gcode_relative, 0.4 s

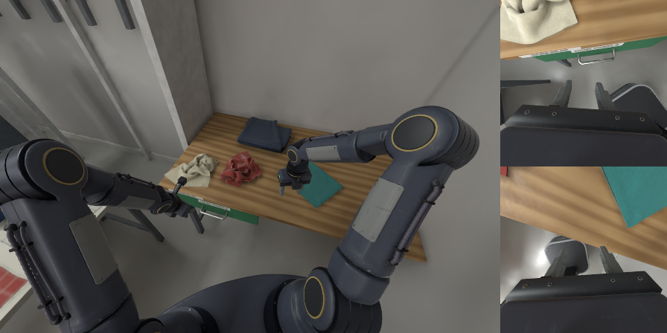R 439 -263 970, 0 0 -100, -8 -100 0, 60. L 498 160 898, 38 -17 -91, -65 -75 -13, 44. Base. Head -12 48. Camera 50 -16 1602, 65 -14 -74, -21 -98 0

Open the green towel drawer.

T1 G91 G1 X0.0 Y-0.7 Z-0.2
T2 G91 G1 X-8.4 Y7.1 Z-22.3 A-0.7 B-8.2 C-8.7 S39.6
